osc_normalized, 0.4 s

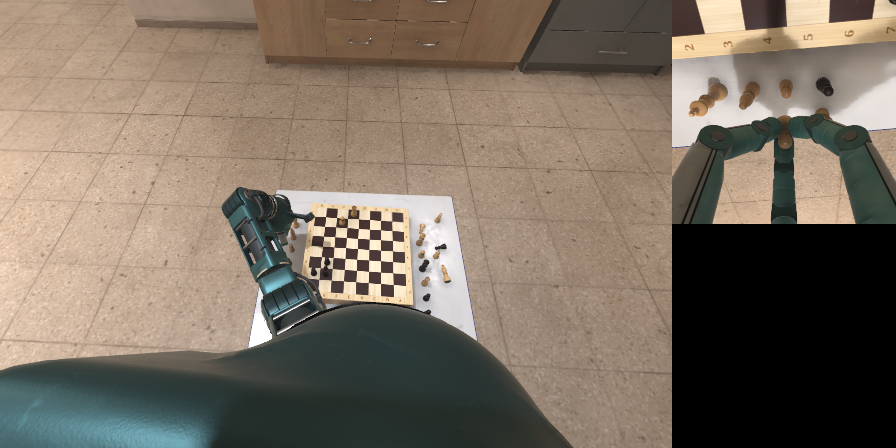R 447 315 481, 0 -1 -100, -95 33 0, 5, tips 0 -11 152, 11 6 152, -8 5 152. Camera 94 23 1264, 48 17 -86, 34 -94 0

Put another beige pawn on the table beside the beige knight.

[-0.066, 0.109, -0.286, 0.006, 0.004, 0.421, 1.00, 0.000, 0.000, 0.000, 0.000, 0.000, 0.000, 0.000, 0.000, 0.000]
